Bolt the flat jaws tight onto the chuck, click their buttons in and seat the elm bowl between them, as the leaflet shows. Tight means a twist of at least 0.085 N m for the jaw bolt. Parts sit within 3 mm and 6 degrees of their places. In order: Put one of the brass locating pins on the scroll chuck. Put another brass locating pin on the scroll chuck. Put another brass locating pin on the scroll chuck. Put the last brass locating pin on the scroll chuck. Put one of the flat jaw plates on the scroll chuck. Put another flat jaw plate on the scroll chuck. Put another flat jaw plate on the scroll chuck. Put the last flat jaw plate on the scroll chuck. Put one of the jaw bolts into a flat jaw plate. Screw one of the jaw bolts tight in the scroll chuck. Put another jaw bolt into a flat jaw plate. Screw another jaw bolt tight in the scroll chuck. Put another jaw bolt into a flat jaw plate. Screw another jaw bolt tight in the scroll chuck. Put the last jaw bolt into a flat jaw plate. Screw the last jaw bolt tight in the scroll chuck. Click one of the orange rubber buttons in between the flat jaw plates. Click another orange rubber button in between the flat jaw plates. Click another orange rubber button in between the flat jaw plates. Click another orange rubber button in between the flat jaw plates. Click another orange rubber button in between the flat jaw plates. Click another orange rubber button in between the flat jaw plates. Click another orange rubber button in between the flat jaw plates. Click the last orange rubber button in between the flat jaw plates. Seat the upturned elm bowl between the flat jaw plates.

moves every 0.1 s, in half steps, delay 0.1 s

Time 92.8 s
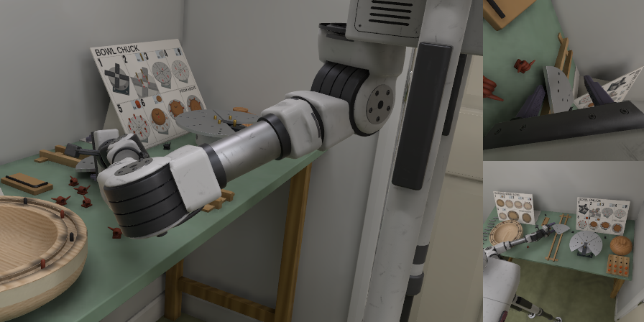C519 R420608544449535578481407530075e473572413

R488502520
R491500514
hold
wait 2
R500498500500500500460
R500498500500500500460
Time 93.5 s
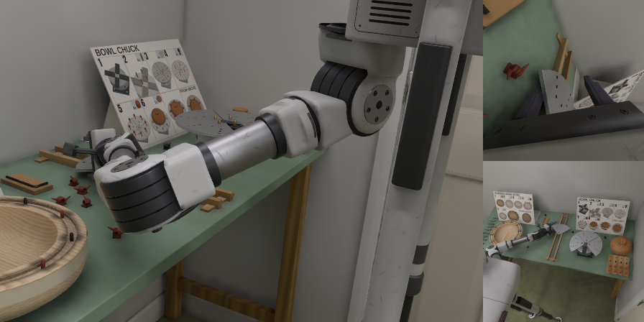C519 R418609547449535578481407530075e471572416

R500498500500500500460
hold
R500500500500500500460
R500500500500500500460
R500500500500500500461
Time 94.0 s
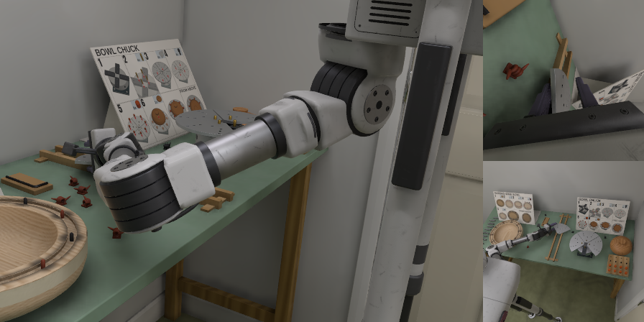C519 R418609547449536578481407530035e471572416

hold
hold
hold
hold
hold
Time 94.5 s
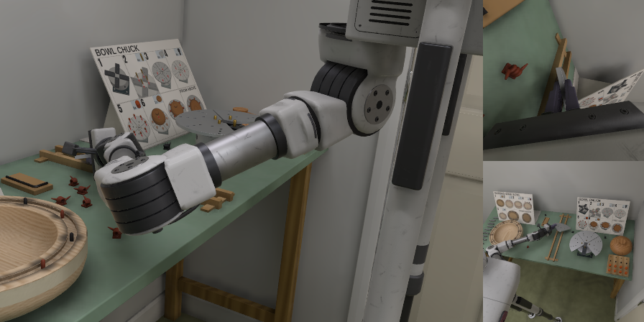C519 R418608547448535578481406529008e471573415

R499500498
R499498498
R500496500
R502496499
R502494499
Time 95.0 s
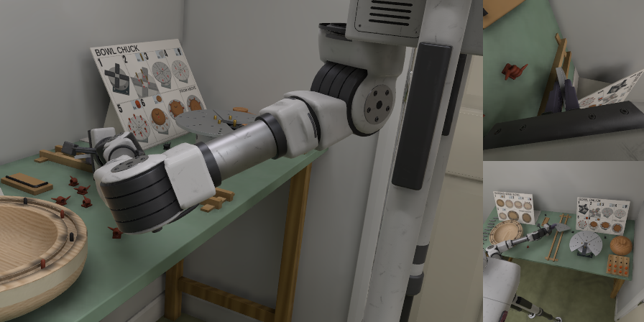C519 R418608547448535578481406530008e471572415

R500494500
R500492500
R500492500
R500490500
R500492500
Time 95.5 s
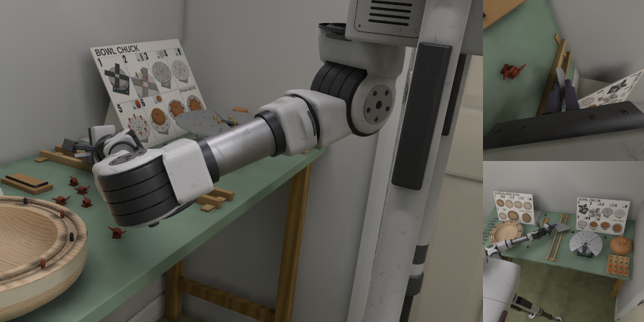C519 R418607547448536578481407530008e470570415

R500494500
R502496499
hold
R500498500502500499500
hold
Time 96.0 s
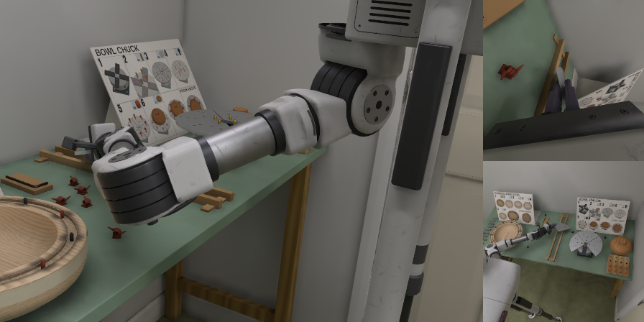C519 R418606547449536578481407530008e470569415

R508492498
R520482491503502501500
R541482483503510501500
R563492473502522499500
R581502468502530499500
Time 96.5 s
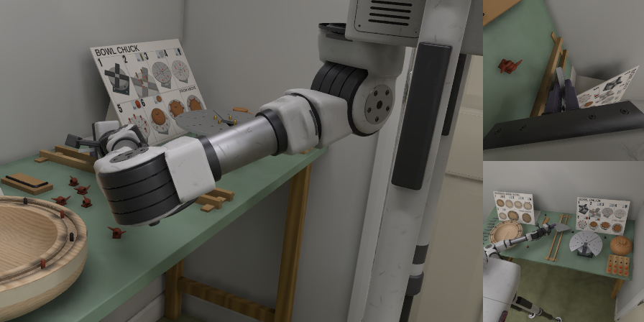C519 R424603545452535580482406530008e472566410

R587506467502532499500
R589506466502534499500
R588506464500536500500
R588506464500536500500
R588506464502534499500
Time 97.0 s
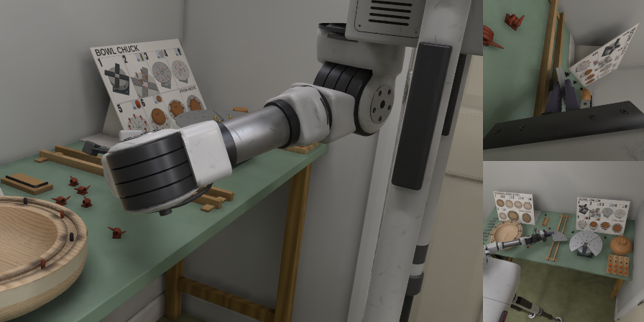C519 R445605536478535591491406534008e477555399

R578508467502528499500
R565510472502520499500
R545512483
R523518492500504500500
R508516498
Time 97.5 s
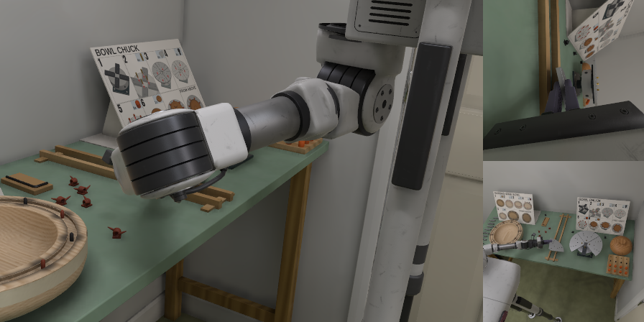C519 R462608530494535593497406535008e481552394

hold
hold
R500502500499500498500
hold
R500502500497500499540
R500502500497500499540
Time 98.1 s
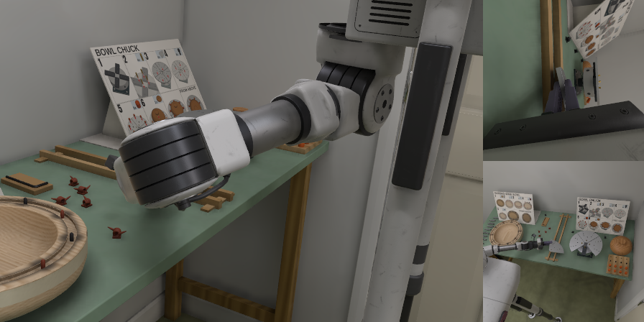C519 R462609530495534594497406534008e481553394

R500502500497500499540
R500502500499500498540
R500502500498500501540
R500500500498500501540
R501508497497500499538
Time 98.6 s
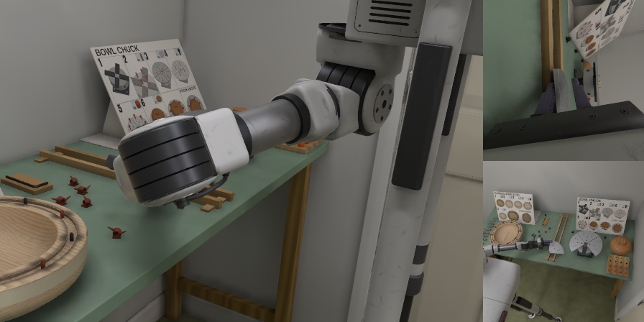C519 R462608530494534594498406534042e481553394

hold
hold
hold
hold
hold
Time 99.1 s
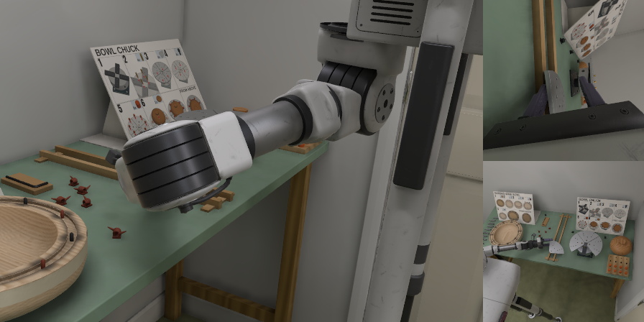C519 R462606531494531595498405531059e482554393

hold
hold
hold
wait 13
R500532491
hold
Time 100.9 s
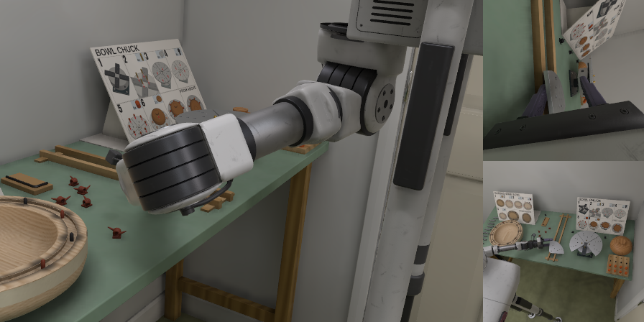C519 R462605531494530595498405530061e482555393

hold
hold
hold
hold
hold
hold
hold
hold
hold
hold
hold
hold
hold
hold
hold
hold
hold
hold
hold
hold
hold
hold
hold
hold
hold
hold
hold
hold
R500534491
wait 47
R500528491489500497460
R500524491489500497460
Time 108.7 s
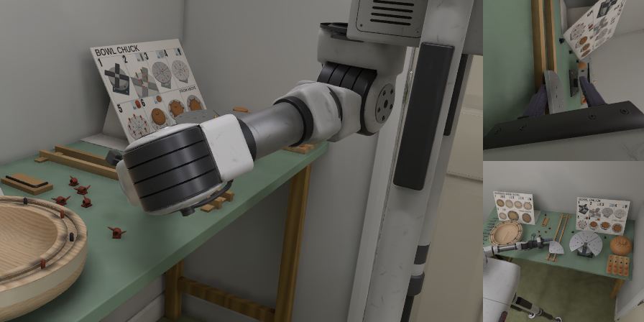C519 R462606531494531595498405530060e482555393

R500522491487500498460
R500522491487500498460
R500522491489500497460
R501502497493502499460
R502498499496502500466
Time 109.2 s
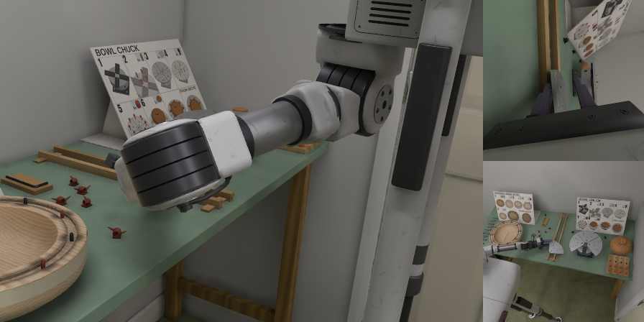C519 R462608530494534594497406534027e481552393

R500500500
hold
hold
hold
hold
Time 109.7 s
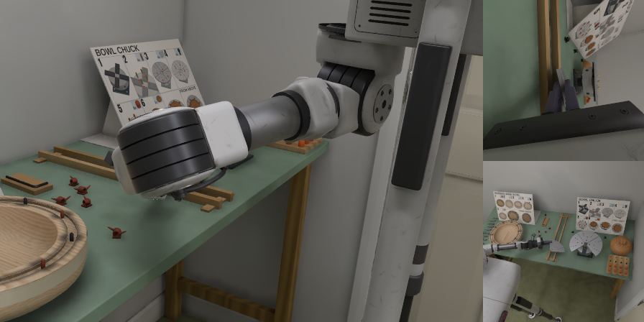C519 R462607530495536593498407536008e481550394

hold
R497494495502494499500
R493490488502490499500
R489490479502486499500
R488494477500484500500
R490498478502486499500
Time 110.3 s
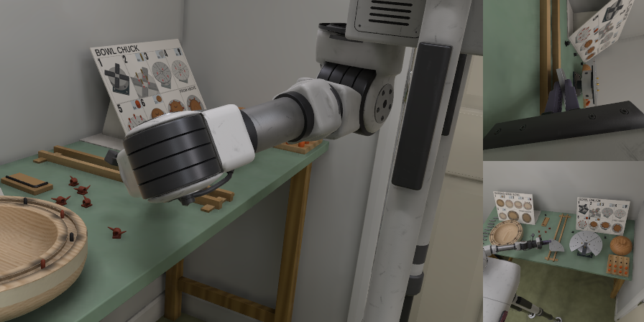C519 R460606527488536593495407535008e485552390

R494500485502490499500
R496502493
hold
hold
hold
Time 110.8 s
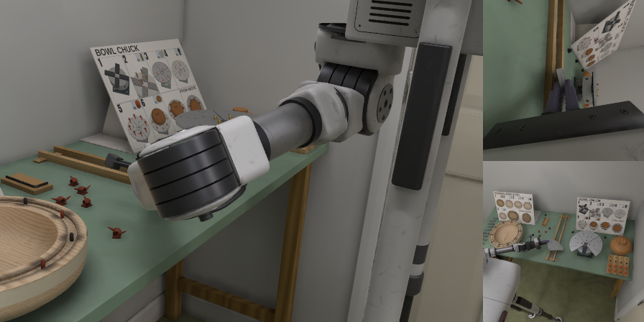C519 R459606524482536592493407535008e488554388

R502500499500500500540
R502500499500500500540
R500500500502500499540
R500500500502500499540
R500500500502500499540
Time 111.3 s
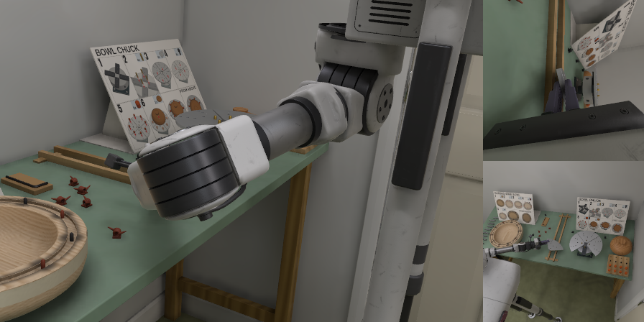C519 R459606524482535592493407535022e488554388

R500500500500500500540
R500500500500500500539
hold
hold
hold
